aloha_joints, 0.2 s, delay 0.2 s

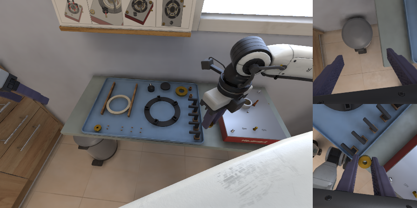R joints 73 76 -77 137 -95 90 -128, 309 -285 101, 0 0 -100, 15 -99 0, 27. L joints 95 51 -97 85 -89 70 -172, 591 286 143, 28 -14 -95, -44 -90 0, 93. Torso joints 338. Base. Head -20 52. Camera 141 -26 519, 58 -21 -79, -34 -94 0
[1.666, 0.896, -1.688, 1.490, -1.552, 1.223, -2.995, 0.73, 1.270, 1.321, -1.340, 2.384, -1.665, 1.578, -2.242, 0.21, 0.338, 0.000, 0.000, 0.000, -0.350, 0.906]

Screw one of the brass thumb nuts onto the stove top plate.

[1.667, 0.896, -1.688, 1.491, -1.554, 1.223, -2.993, 0.73, 1.230, 1.605, -1.333, 2.426, -1.642, 1.492, -2.588, 0.17, 0.338, 0.000, 0.000, 0.000, -0.349, 0.904]
